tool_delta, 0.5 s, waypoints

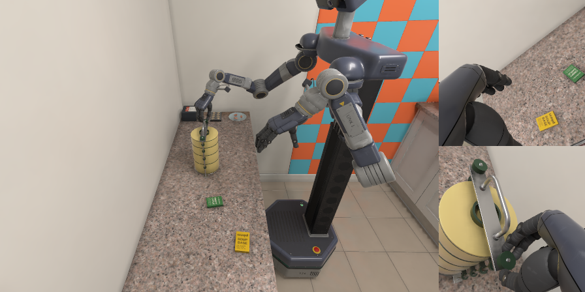R -94 613 1099, -1 100 0, -69 0 -72, 20, tips 13 29 124, 24 65 126, 6 62 125, -10 43 56, -22 42 51. L 173 437 606, 0 100 0, 100 0 -3, 96, tips 15 12 123, 21 -106 124, 4 -106 125, -13 -107 122, -28 -104 102. Base. Camera 872, -2 58 81, 100 3 0

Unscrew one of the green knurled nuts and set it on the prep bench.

R501499500500500500515t502493500i500508500m501509500r500498506l501497504 L500500500 B500500500
